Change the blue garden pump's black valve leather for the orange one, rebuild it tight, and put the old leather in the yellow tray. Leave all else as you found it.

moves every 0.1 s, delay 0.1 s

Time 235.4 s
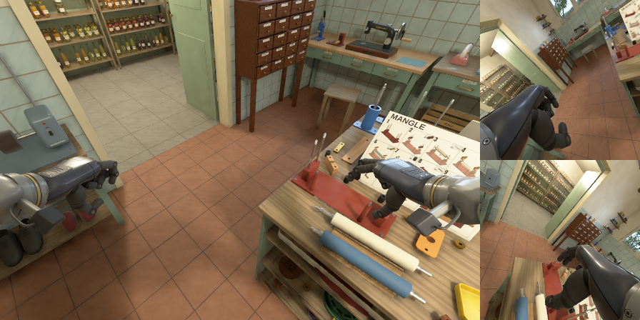C542 R574599327491595529471470591075t515502625i524592625m507591625r490540566l479539560e609618247 L433597326508596528473529408020t517477606i517428608m506457574r490460566l479461560e382551220 E500543

hold
hold
hold
hold
B500499500
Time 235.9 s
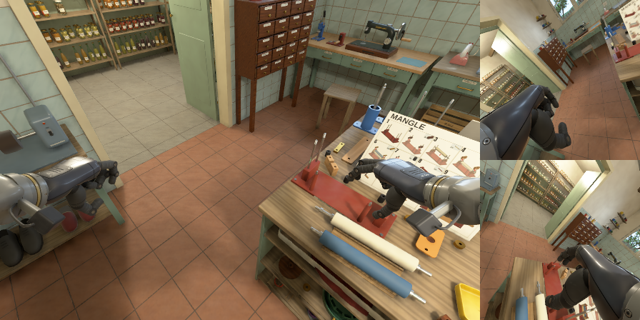C542 R574599327491595529471470591075t515502625i524592625m507591625r490540566l479539560e608618247 L433597326508596528473529408020t517477606i517428608m506457574r490460566l479461560e381551220 E500543

B498492503
B495480507
B491466512
B488454516
B486446519
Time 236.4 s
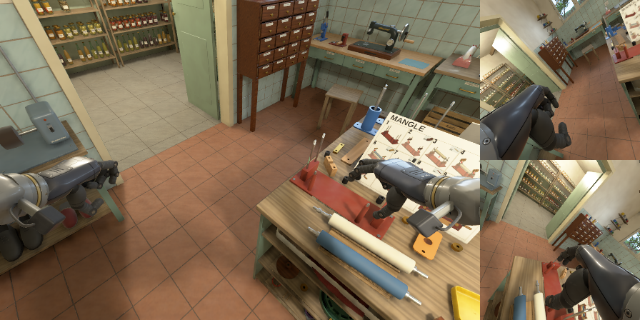C543 R575598327492596529471470591075t515502625i524592625m507591625r490540566l479539560e611618246 L434598326509596528473530408020t517477606i517428608m506457574r490460566l479461560e384550219 E500543

B486443520
B487445519
B488451517
B490461514
B493473510
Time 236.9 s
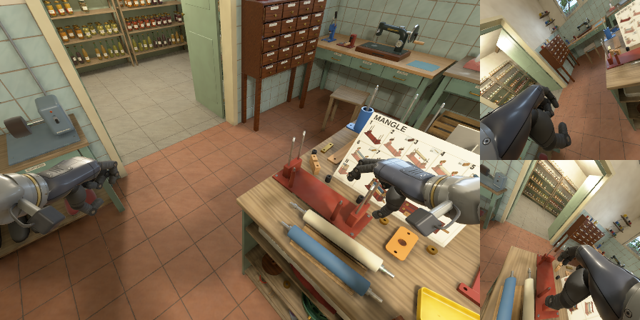C542 R573599328491595529471470591075t515502625i524592625m507591625r490540566l479539560e607618248 L432597326508596528473529408020t517477606i517428608m506457574r490460566l479461560e380551221 E500543

B497488505
hold
hold
hold
hold
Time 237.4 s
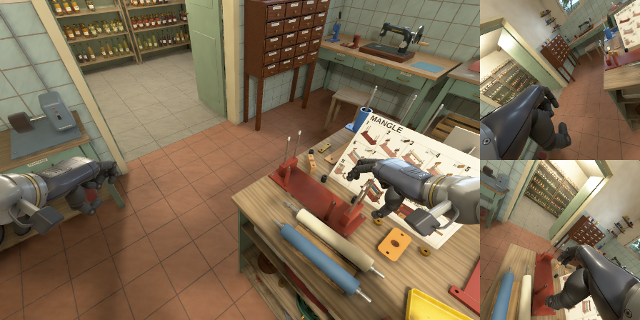C542 R573599327491595529471470591075t515502625i524592625m507591625r490540566l479539560e609618247 L432598326508596528473530408020t517477606i517428608m506457574r490460566l479461560e382551220 E500543

hold
hold
hold
hold
hold
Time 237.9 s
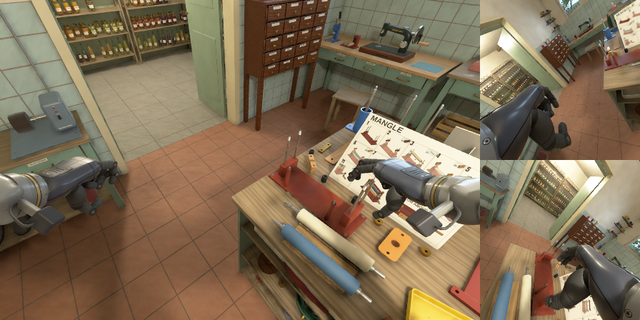C542 R573599327491595529471470591075t515502625i524592625m507591625r490540566l479539560e608618247 L433597326508596528473530408020t517477606i517428608m506457574r490460566l479461560e381551220 E500543

R510508500499498499500
R523518501498496498500
R533526503497495497500
R538530506496494496500
R540532507496493496500
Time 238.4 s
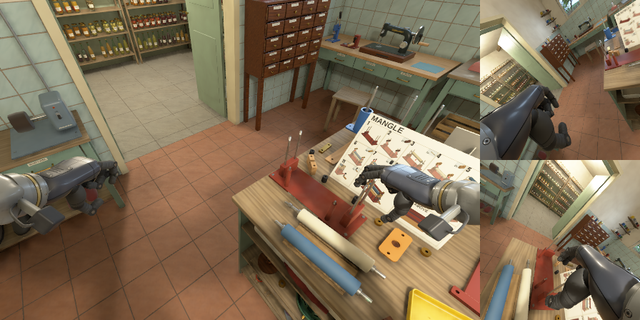C542 R582606328493596525466474590075t515502625i524592625m507591625r490540566l479539560e606621243 L433597326508596528473529408020t517477606i517428608m506457574r490460566l479461560e382551220 E500543

R541532507496493495500e502498493
R540534506496494495500e504496495
R538536506497494495500e504497498
R537536506497493495500
R537535506496493495500
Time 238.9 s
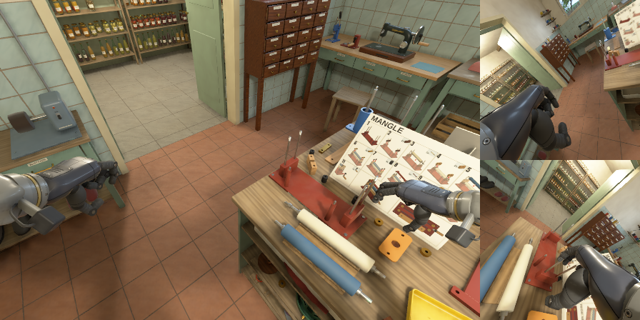C542 R604625332498598517453484587075t515502625i524592625m507591625r490540566l479539560e606621240 L433597326508596528473530408020t517477606i517428608m506457574r490460566l479461560e381551220 E500543

R538533507496493496500
R539532508496493495500
R537533507497494495500
R533536505497495496500
R522539502498497497500e502497508
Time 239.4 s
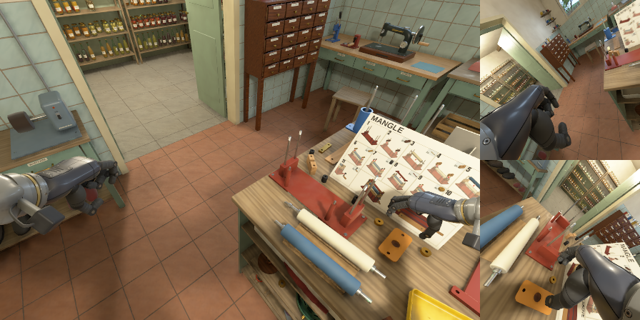C542 R624644337504599510441494580075t515502625i524592625m507591625r490540566l479539560e611616246 L433597326508596528473529408020t517477606i517428608m506457574r490460566l479461560e381551220 E500543

R511539499e497503503
R504532498500499499500
R500522499
R499511500
hold
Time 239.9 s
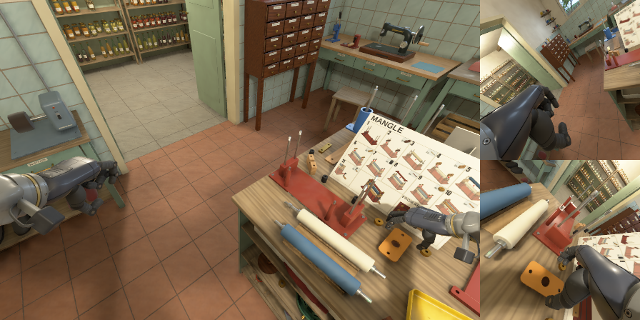C542 R631662337506600508438497578075t515502625i524592625m507591625r490540566l479539560e610616249 L433597326508596528473529408020t517477606i517428608m506457574r490460566l479461560e381551220 E500543

hold
hold
hold
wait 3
R500505498
R501512498
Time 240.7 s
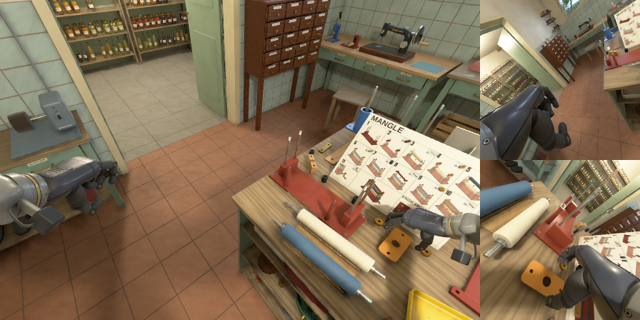C542 R631663337506599508438498578075t515502625i524592625m507591625r490540566l479539560e610617249 L433597326508596528473529408020t517477606i517428608m506457574r490460566l479461560e381551220 E500543

R501515498
R500516498
R500516498
R500515499
R500513499
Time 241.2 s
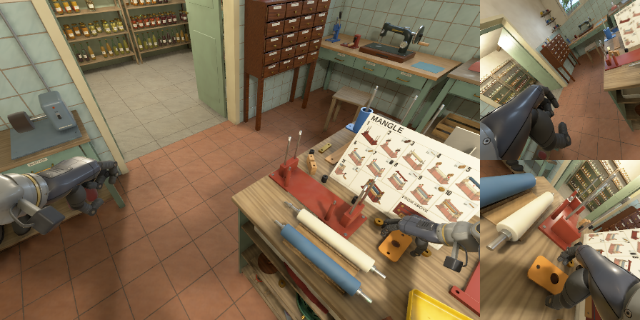C542 R632672337506600508438498578075t515502625i524592625m507591625r490540566l479539560e608618249 L433597326508596528473529408020t517477606i517428608m506457574r490460566l479461560e381551220 E500543

R499511499
R500507499
hold
hold
hold
R500499500
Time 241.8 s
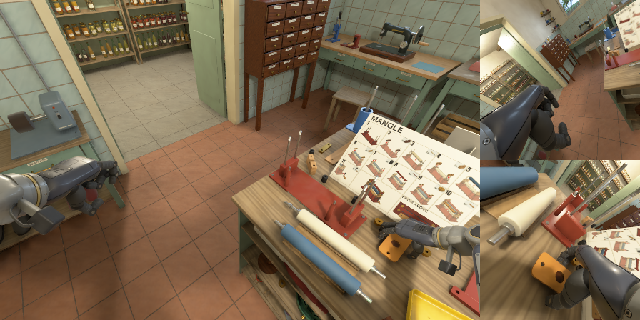C542 R632676337506599508438497578075t515502625i524592625m507591625r490540566l479539560e607619250 L433597326508596528473529408020t517477606i517428608m506457574r490460566l479461560e381551220 E500543

Rt500503500i499496500m500496500
Rt500504500i499495500m500495500
R500499500t500504500i500495500m500495500
Rt500504500i500495500m500495500
Rt500504500i500495500m500495500
R499500499t500504500i500495500m500495500
